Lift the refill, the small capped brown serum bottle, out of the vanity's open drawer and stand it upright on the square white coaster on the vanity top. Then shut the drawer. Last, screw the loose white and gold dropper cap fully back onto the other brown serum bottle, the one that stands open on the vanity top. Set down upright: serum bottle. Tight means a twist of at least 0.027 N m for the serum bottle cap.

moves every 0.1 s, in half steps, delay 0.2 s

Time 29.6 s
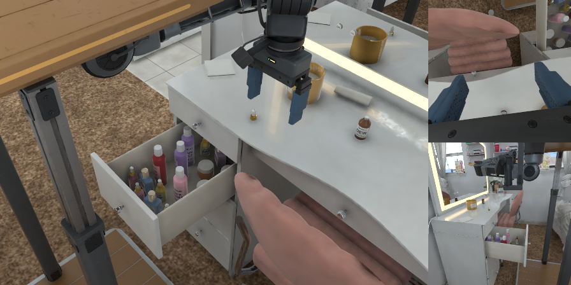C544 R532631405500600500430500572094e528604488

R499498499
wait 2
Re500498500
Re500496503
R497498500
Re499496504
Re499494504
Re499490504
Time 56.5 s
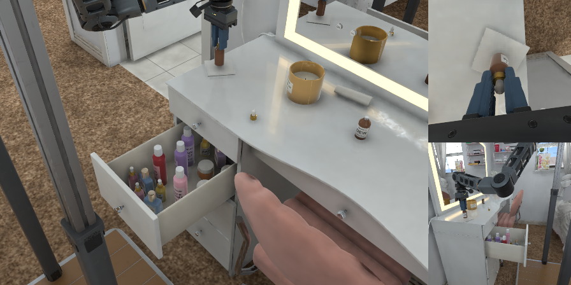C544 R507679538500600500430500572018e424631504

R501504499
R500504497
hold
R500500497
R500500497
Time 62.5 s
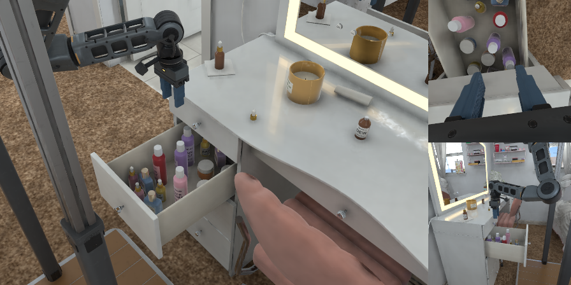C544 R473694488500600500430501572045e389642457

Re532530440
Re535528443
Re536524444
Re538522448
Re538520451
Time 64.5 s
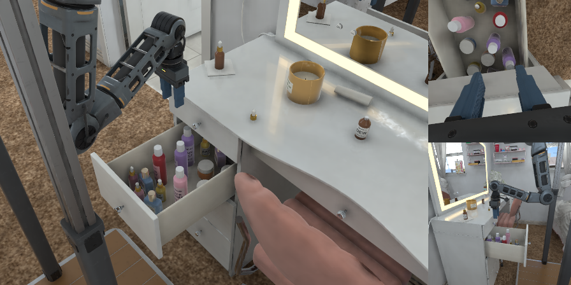C544 R473694488500600500430500572045e425657415

hold
R497500495
R494502492500500500497
R492504488
R489504482
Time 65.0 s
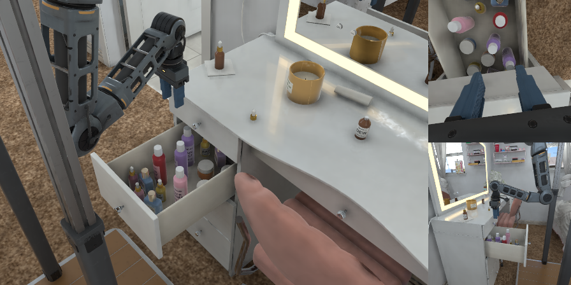C544 R473695488500600500430500572045e425657414

R484508475
R481512470500500500495
R478516462500500500495
R475518456501500499500
R470520452505500494495
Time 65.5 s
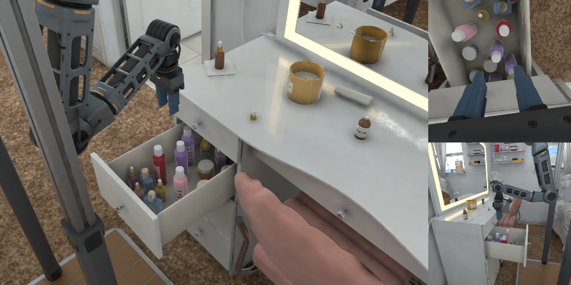C544 R469698481500600500430500572037e420654407

R466520448509500490500
R462522443513500488495
R464524441517500483500
R462522440517500481495
R461518442517500481500
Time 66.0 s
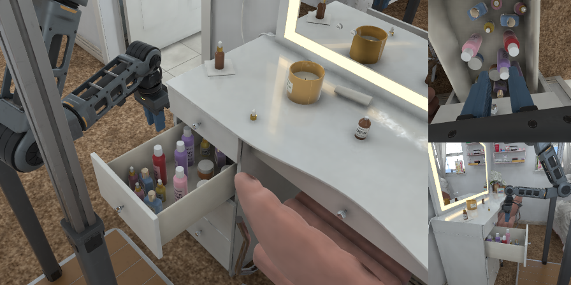C544 R461704468509599509430500572027e406641387

R460514443519500482495
R460514443519500482500
R458512445517500481495
R460512446519500479500
R458512447520500480497
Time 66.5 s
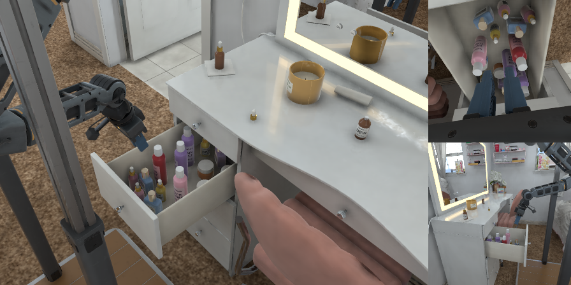C544 R451709453525594524430500572012e392617369

R458514447519500482500
R456518450519500482497
R457522452519500482500
R456526453517500481500
R457530454517500481500
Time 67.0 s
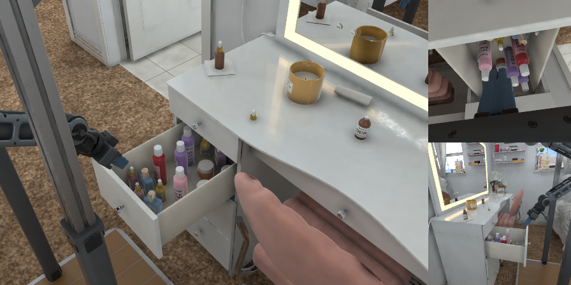C544 R440714439540583539430500572000e379599367

R461538460520500480500
R470548468519500482500
R486556482517500481500
R498562496516500482500
R503560503516500485500
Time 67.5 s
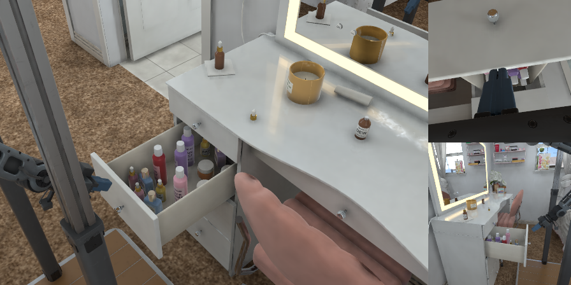C544 R431725430553568551430500572000e370603381

R503554503515500486500
R501544501511500488500
R501536501508500491500
R501528499
R500520497501500499500
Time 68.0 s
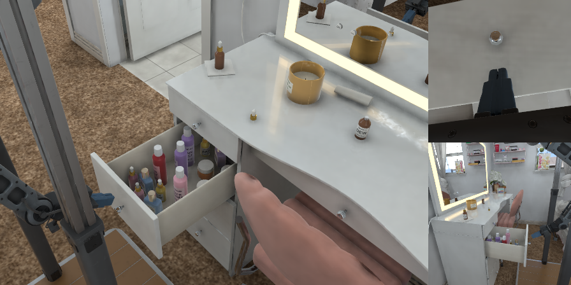C544 R432739431560555558431500572000e375619390

R500514497
R499510499
hold
hold
hold
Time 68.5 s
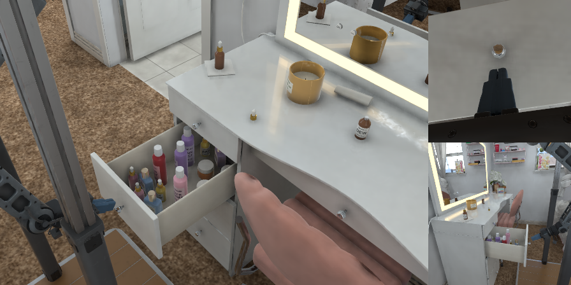C544 R432743431560554558431500572000e377623392

hold
hold
R500500500
hold
hold
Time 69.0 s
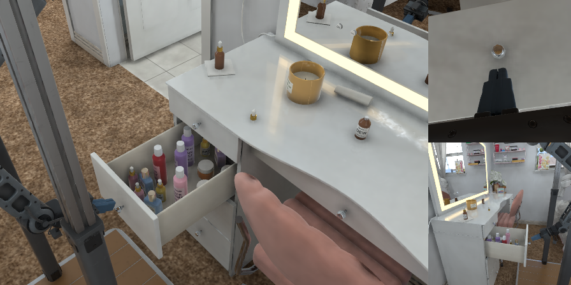C544 R432743431560554558431500572000e377623392

hold
R503498503
R506498505
R509498508
R509498508
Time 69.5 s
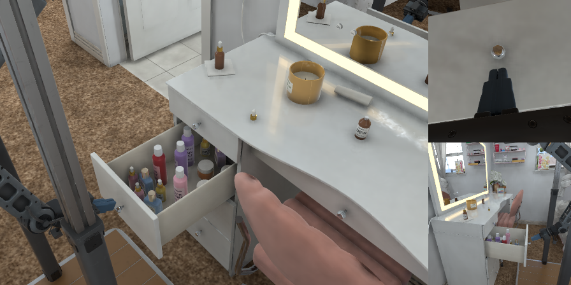C544 R433743432560554558431500572000e378623392

R508498509
R508498509
R509498508
R510498506
R509498505
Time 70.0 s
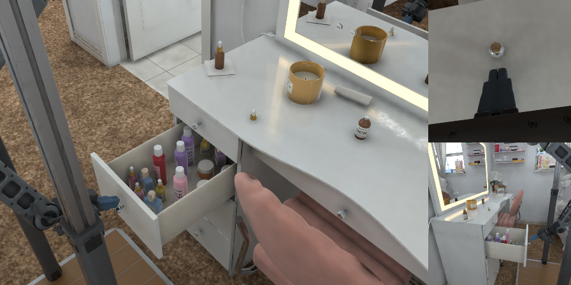C544 R435743434560554558431500572000e378624393

R507498507
R506498505
R507498507
R509498508
R513498512
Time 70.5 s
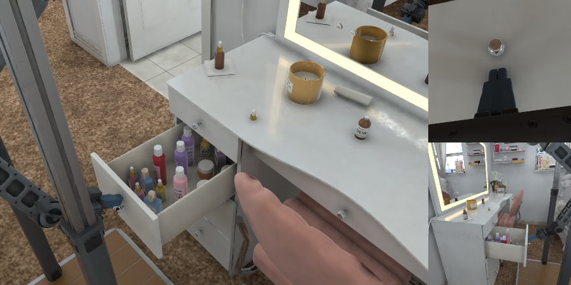C544 R437743435560554558431500572000e378624393

R515498513
R516496515
R519496517e502508507
R522496520e503508508
R525498522e506510505
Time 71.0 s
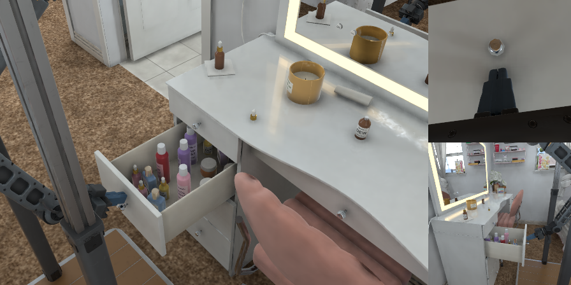C544 R440743438560555558431500572000e379625393

R525498522e507510504
R528498522e510512504
R527498521e510510504
R527498521e510512504
R527498521e509512502
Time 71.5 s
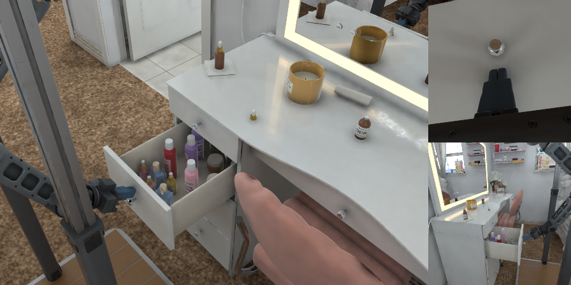C544 R446743444560555558430500572000e380628394

R527496521e510512504
R525496522e510510504
R524496524e509510505
R526496525e509512505
R526496525e510512506
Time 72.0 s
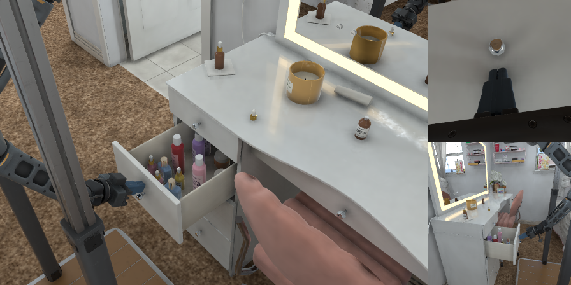C544 R452743449560555558431500572001e383630395

R524498524
R525498522
R525500522
R525498522
R524498521
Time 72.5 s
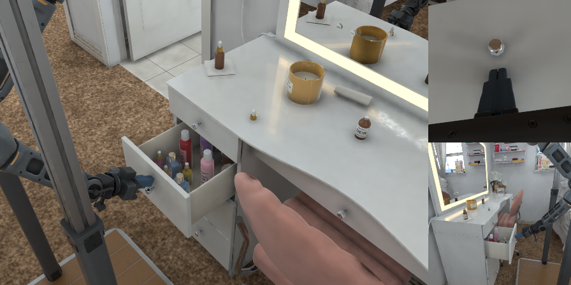C544 R458743455560554558431500572000e385633396

R522496520
R527496521
R527496521
R528496522
R524498521
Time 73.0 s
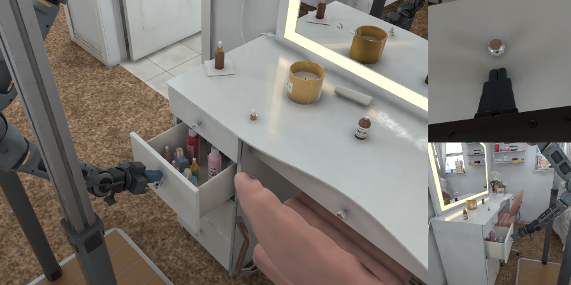C544 R464743460560554558430500572000e389636397

R524498521
R523498523
R524496524
R524496524
R525496522
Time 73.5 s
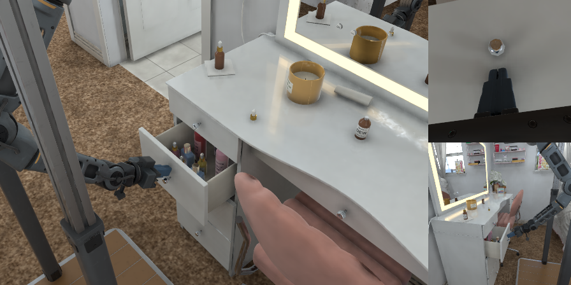C544 R470743466560555558431500572000e392639399

R524496521
R525496522
R524496521
R522496520
R522496520
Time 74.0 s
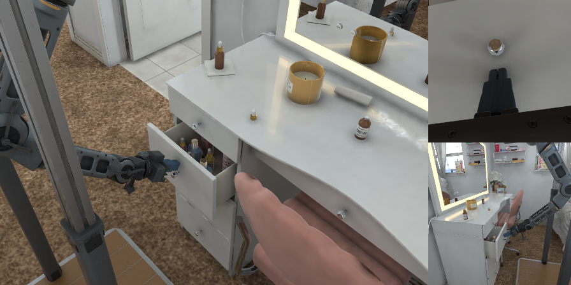C544 R476743472560554558431500572000e396642401

R524496521
R524496521
R523498523
R523498523
R520496520
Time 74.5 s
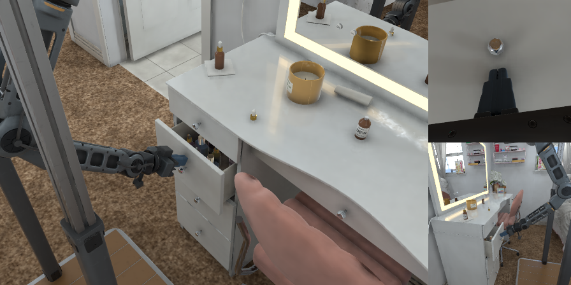C544 R482743477560554558431500572000e400645403

R518496516
R516496515
R515498513
R512498511
R507498507
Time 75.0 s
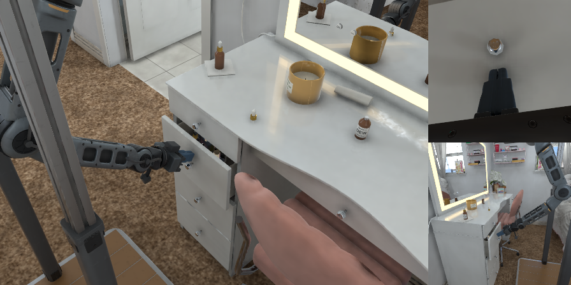C544 R487743481560554558431500572000e403647404

R504498504
R503498503
hold
hold
hold
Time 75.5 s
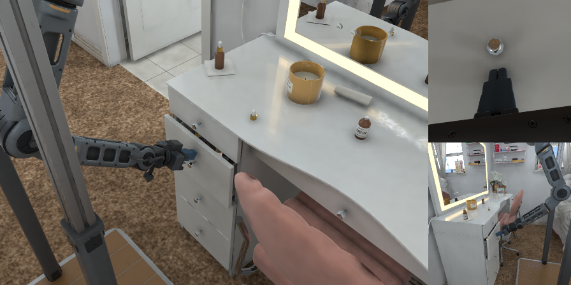C544 R487743482560554558431500572000e404648405

R500498500
R503498503
R506498505
R509498508
R509498508
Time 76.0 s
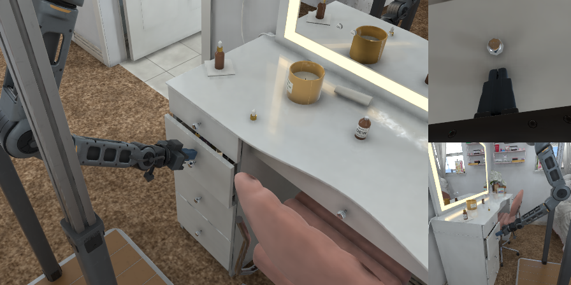C544 R488743483560554558431500572000e405648405

R507498507
R507498507
R507498507
R507498507
R506498505
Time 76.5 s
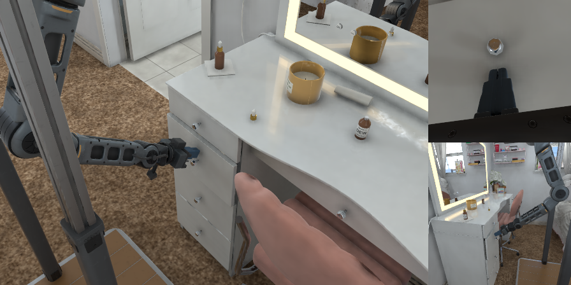C544 R490743485560554558431500572000e406649406

R504498504
R504500504
R504500504
R503498503
R504498501
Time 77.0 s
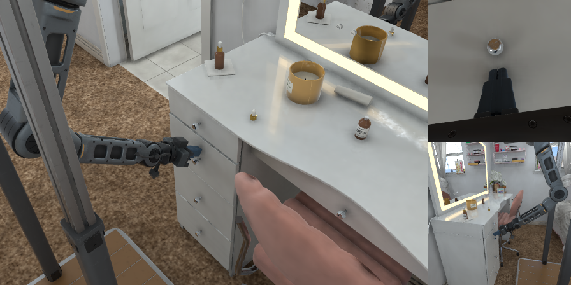C544 R491743486561554558431500572000e407650407

R504498501
R506498502
hold
R507498504
R509498505
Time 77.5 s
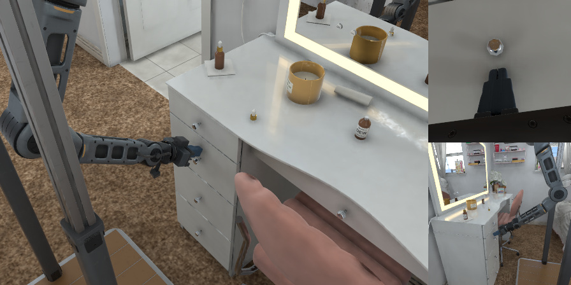C544 R492743486560554558430500572000e408650407

R500498500
hold
hold
hold
hold
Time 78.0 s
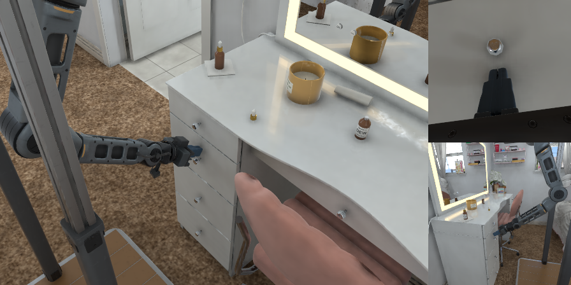C544 R492743486560554558431500572000e408650407

hold
R500498497
R498496496
R495494493
R490494491
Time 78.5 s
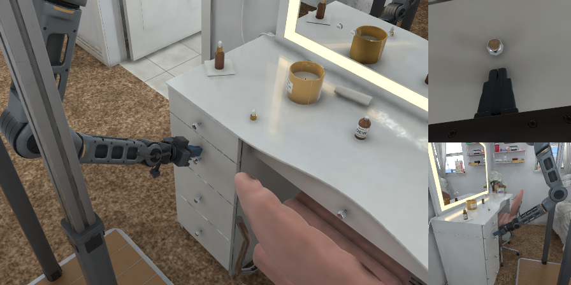C544 R492743486560554558431500572000e408650407

R488492487
R486490485
R486486482497498497500
R483482480494494495500
R479480476488490492500
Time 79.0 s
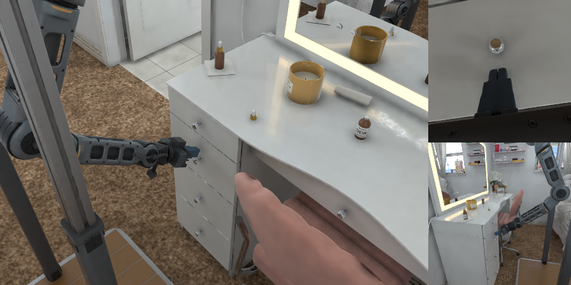C544 R489741483560555558430502571000e405648404

R477478475481486491500
R477474472475484492500
R480470472471482493500
R484466475470480495500
R489462479471480496500
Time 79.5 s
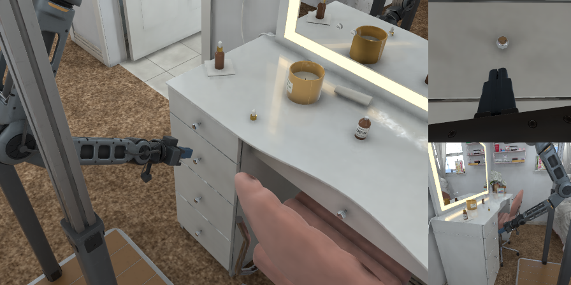C544 R484735476557561555422518560000e403642393

R495458482470480498500
R497458482470478498500
R497458482473476497500
R497458482473476497500
R498458485472476499500
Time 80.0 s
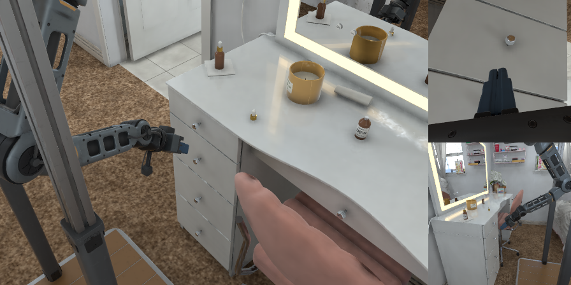C544 R482725471549573548413533537000e416636375

R499460489474478499500
R500474494484486500500e530492484
R500488497e490500502
Re468504512
R500494497497498500507e476502509
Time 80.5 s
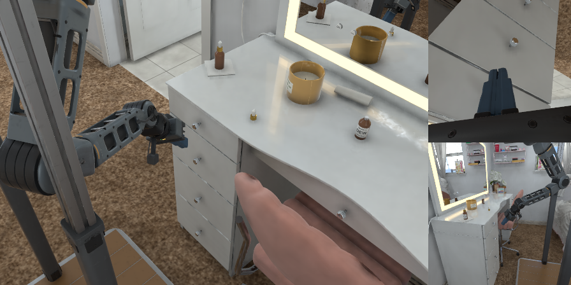C544 R482718469542580541410539517000e426634369

R501478493489488501500e514494491
R502468489482482500500e536492481
R501476493487486499500e516496490
Re482502505
Re466504515
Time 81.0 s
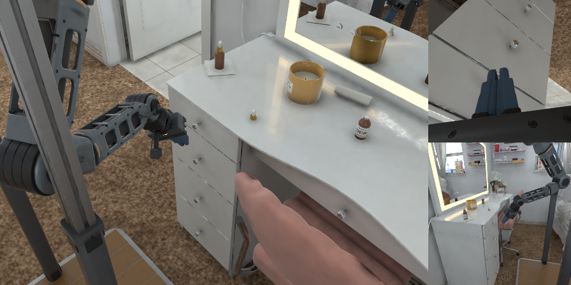C544 R482714467539584538408540505005e427633367

R500490497497496500504e478502510
R501476490489486501500
R501468487483482501500
R499478492489488501500e507500498
Re475506513
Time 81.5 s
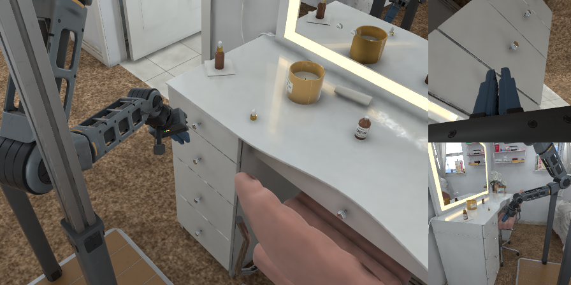C544 R483710466536587535408540495007e426632367

Re462506519
R501492499497496500504e477504514
R504478493487484502500e514502499
R508466488480476504507e546502487
R510460485478472504500
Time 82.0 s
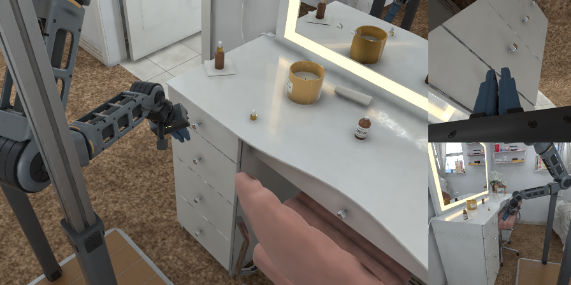C544 R483708465533589532409539487007e422633369

R515460486478472504510
R518460492479470506500e542514507
R521460494479470506504e524522521
R522460496482470505500e518528531
R521460497481470507503e525530535
